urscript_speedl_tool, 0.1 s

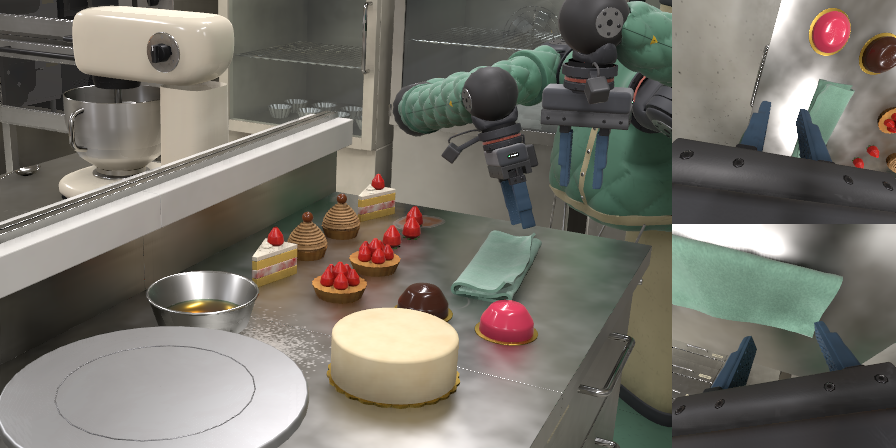R 314 461 1448, 29 93 -22, -3 24 97, 70. L 338 326 1212, 3 100 -1, -93 3 36, 32. Camera 1402, 1 31 95, 100 -3 0

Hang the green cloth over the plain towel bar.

speedl(in_tool([0.030, -0.004, -0.004, -0.20, -0.31, 1.03]), a=5) # right
rq_move(93) # right
speedl(in_tool([0.002, -0.001, -0.003, 0.00, 0.00, 0.00]), a=5) # left
rq_move(182) # left
